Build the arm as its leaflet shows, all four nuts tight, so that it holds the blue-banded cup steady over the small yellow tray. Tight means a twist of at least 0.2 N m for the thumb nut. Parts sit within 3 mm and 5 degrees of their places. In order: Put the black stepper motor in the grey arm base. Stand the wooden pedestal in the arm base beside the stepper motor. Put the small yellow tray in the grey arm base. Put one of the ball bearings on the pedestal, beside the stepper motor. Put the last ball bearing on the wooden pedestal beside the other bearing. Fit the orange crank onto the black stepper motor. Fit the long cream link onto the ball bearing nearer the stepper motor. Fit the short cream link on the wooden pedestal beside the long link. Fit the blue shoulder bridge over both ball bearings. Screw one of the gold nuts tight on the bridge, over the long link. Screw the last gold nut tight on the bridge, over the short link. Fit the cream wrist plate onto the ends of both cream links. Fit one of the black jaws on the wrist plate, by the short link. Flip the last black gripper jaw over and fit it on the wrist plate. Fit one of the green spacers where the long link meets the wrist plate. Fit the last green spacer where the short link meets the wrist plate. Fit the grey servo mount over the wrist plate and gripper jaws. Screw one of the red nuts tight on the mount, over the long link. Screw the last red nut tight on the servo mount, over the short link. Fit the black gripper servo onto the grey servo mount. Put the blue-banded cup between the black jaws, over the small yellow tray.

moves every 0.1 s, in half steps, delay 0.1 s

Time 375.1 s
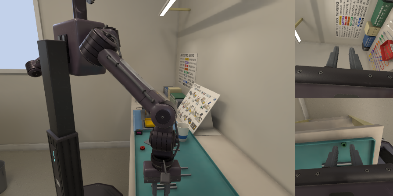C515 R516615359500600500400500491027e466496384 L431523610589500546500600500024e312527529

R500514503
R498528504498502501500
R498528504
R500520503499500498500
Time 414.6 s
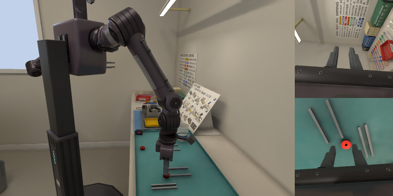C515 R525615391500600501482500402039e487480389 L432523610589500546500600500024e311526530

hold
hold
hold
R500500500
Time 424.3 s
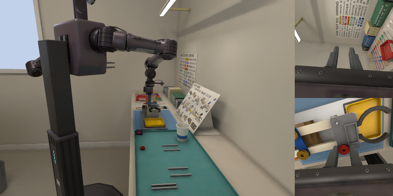C515 R508588538499600500472500404025e530494472 L431523610589500546500600500024e311526529

R499500496500616500500
R499500496500616500500e500500500
R499500496500616500500e499494506
R499500496500616500500
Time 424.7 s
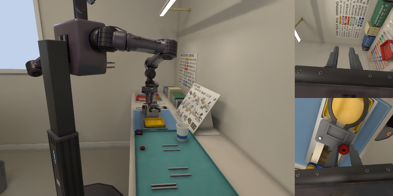C515 R508588537499600500413500451025e530493472 L432523610589500546500600500024e311526529

R499500496500614500500e500498503
R499500496498614501500
R497500497498616501500
R497500497500616500500e497518500
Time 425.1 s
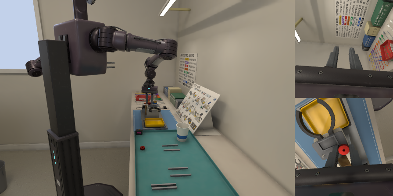C515 R508588537499600500406499535025e530493472 L431523610589500546500600500024e311526529

R500500497499608498510
R500500497498568501508
R500500497500524500500
hold
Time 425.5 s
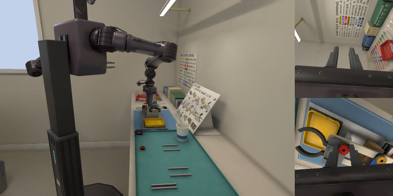C515 R508588537500600500445500584035e529497471 L432523610589500546500600500024e311526529

hold
hold
hold
hold
R499498498500450500500
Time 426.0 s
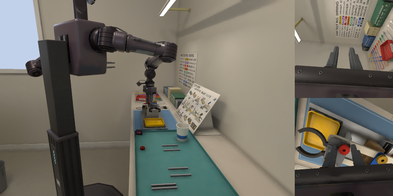C515 R508588537500600500445500584033e529497471 L432523610589500546500600500024e311526529

R499498498500402500500e500484510
R497498500501386502500
R497500500501384502500
R499500498500382500500e500478513
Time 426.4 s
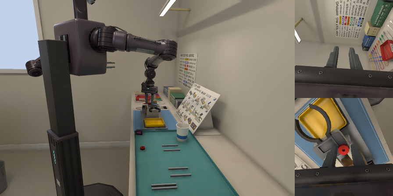C515 R507588538499600500404499530033e530494472 L432523610589500546500600500024e311526529

R499498498500382500500
R500498500502384499500
R499498498501384502500e499480511
R499498496500384500500
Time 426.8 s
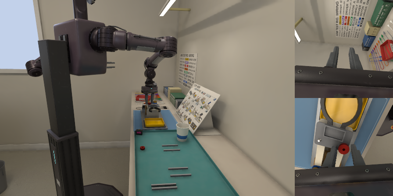C515 R507588538500600500417500445033e530490474 L432523610589500546500600500024e311526529

R502498499502384499500
R500500497500382500500e498478514
R499498498501382502500
R499498498501384502500
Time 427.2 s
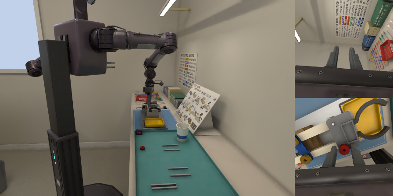C515 R507588538499600500502500400033e529484476 L432523610589500546500600500024e311527529

R500498497502384499500e496474514
R500500497502384499500
R497500497500384500500
R499500496500384500500e493474516
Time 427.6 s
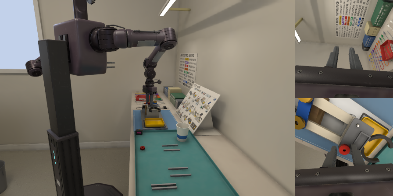C515 R507588538500600499578500438033e528479479 L432523610589500546500600500024e311526529

R499498498501382502500
R499498498501382502500e498490504
R499498498501384502500e500498503
R500498497500384500500e500502503
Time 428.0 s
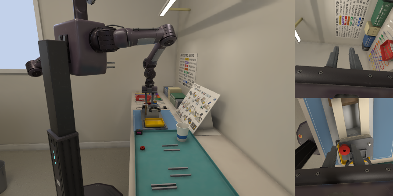C515 R507588538499600500599501511033e528475480 L431523610589500546500600500024e311526529

R500498497500382500500
R500500497501384502500e500500500
R499498498503384500500e500504500
R499500496502384499500e500502500
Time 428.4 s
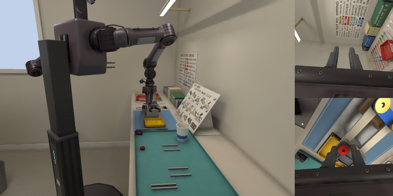C515 R508588538499600500555501584033e527475481 L431523610589500546500600500024e311526529

R500498497500390500493
R500498497500432500500
R500498500500478500500
hold
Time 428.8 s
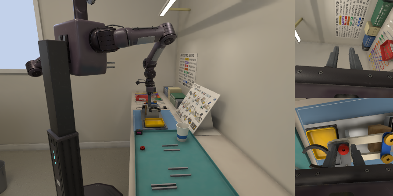C515 R507588538500600500495500600033e527473481 L432523610589500546500600500024e311526529

R500500497500500500493
R499500498500500500493
hold
R499500498500500500493
R499500498500500500504
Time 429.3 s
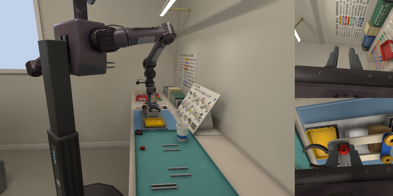C515 R508588538500600499494501600025e527473482 L432523610589500546500600500024e311526529

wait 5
R499500498500548500500
R499500498500596500500
R500500500500612500500
R500500500500614500500
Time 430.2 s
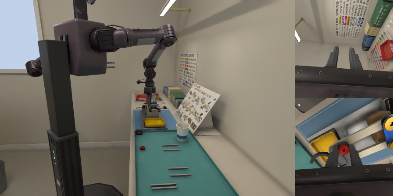C515 R507588538500600499539501592025e528476480 L432523610589500546500600500024e311527529

R502500499500614500500
R502500499500614500500
R502500499499614498500e502520493
R500500500499614498500
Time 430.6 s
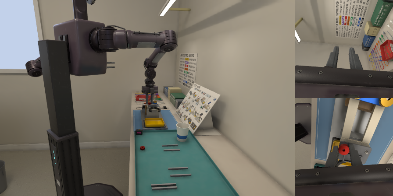C515 R508588538499600499598501519025e529483477 L432523610589500546500600500024e311526529

R500500500500614500500
R499500498502616499500
R500500497500614500500
R500500497500614500500e501514494
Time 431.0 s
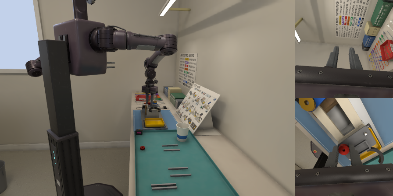C515 R508588538500600500584500446025e530487475 L432523610589500546500600500024e311526529

R500500497499614498500
R500500497499614498500
R500500497500614500500
R500500497500614500500
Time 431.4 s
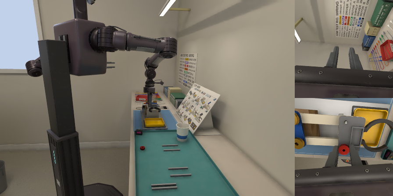C515 R508588538499600500513500401025e530491473 L431523610589500546500600500024e311526529

R499500496499614498500e498508501
R499500496499614498500e499496506
R497500497500614500500
R497500497500614500500e500498503
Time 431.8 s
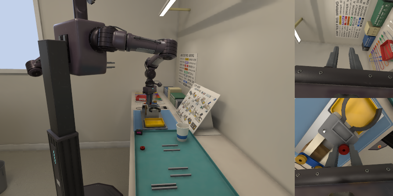C515 R508588538500600500433500425025e530493472 L432523610589500546500600500024e311526529

R497500497498616501500
R497500497498614501500e500504500
R497500497500614500500e499496506
R497500497500614500500
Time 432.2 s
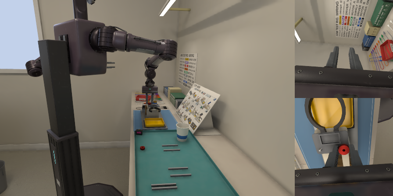C515 R508588537500600500401500513025e530494472 L432523610589500546500600500024e311526529

R497500497500614500500e498508501
R499500498500606500510
R499500498500566500508
R499500498501524502500
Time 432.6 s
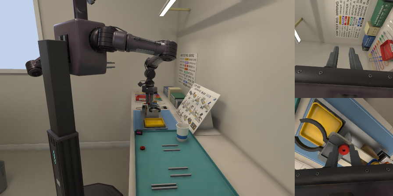C515 R508588538500600500432500573025e529495472 L432523610589500546500600500024e311526529

hold
hold
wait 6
R497498497
hold
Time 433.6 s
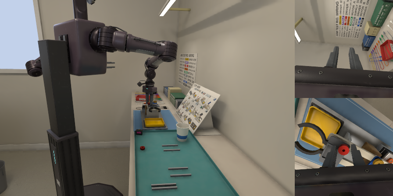C515 R507588538499600500435499576033e529496471 L432523610589500546500600500024e311526529

hold
hold
R500500497500454500500
R502500499500408500500
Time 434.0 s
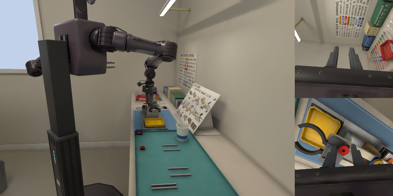C515 R507588537499600500425500567033e529495471 L432523610589500546500600500024e311526529

R502498499500390500500e500482513
R500498500500390500500
R499498498500390500500
R500498497502390499500e501478507
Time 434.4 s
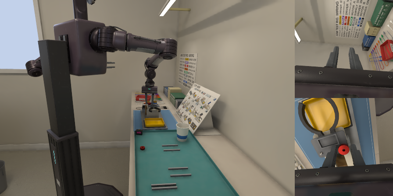C515 R508588538499600499400499500033e530493473 L432523610589500546500600500024e311526529

R500500497503390500500
R499498498500390500500
R499498498500390500500e499478511
R499498498500390500500
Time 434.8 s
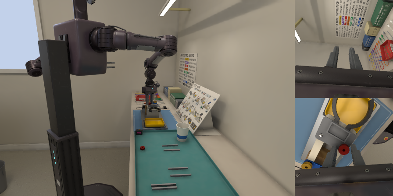C515 R508588538500600500433500426033e530489474 L432523610589500546500600500024e311526529

R499500498500390500500
R499500498501388502500e499478511
R500498497501390502500
R500498497502390499500
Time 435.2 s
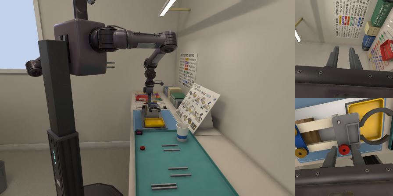C515 R508588538499600500511500401033e529484477 L432523610589500546500600500024e311526529

R497498497502390499500e494478515
R499498498501390502500
R502498499500390500500
R500500497500390500500e494472515
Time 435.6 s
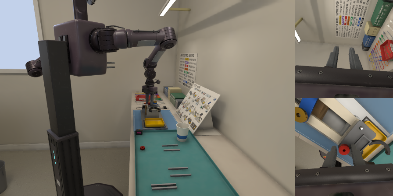C515 R508588538499600500581500441033e528479479 L431523610589500546500600500024e311527529

R497500497501390502500e496484508
R500498497501398502493
R500498497500436500500
hold
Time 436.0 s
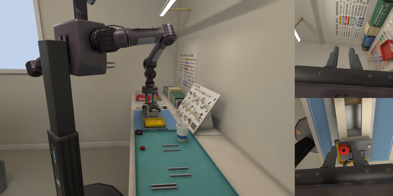C515 R508588538499600500599501514033e527475481 L432523610589500546500600500024e311527529

R497500497
R499500498500500500493
hold
R500500497500500500493
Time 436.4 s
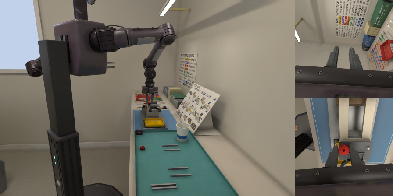C515 R508588538500600499598501518025e527474482 L432523610589500546500600500024e311527529

hold
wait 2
R500500497502548499500
R500500497500594500500
R500500497500610500500
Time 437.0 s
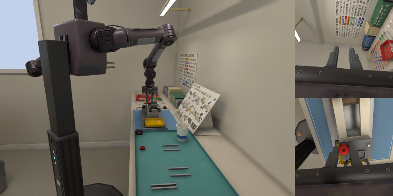C515 R508588538500600500600500494025e528475481 L431523610589500546500600500024e311527529

R500500497500610500500
R500500497500610500500
R502500496500610500500
R502500496499610498500e502520493
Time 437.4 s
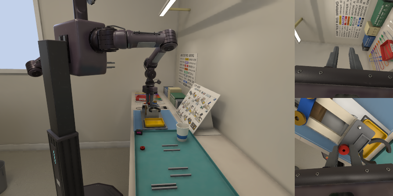C515 R508588538499600500554501416025e529483476 L432523610589500546500600500024e311527529

R501500494499612498500
R499500496500612500500
R499500496498610501500e501518494
R499500496498610501500
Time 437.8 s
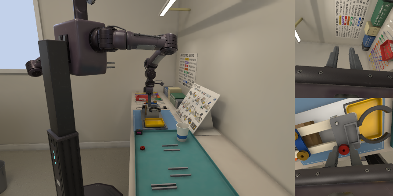C515 R508588538500600500483500401025e530487474 L432523610589500546500600500024e311526529

R498500494497610500500
R498500494497610500500
R498500494498610501500e499516498
R498500494500610500500
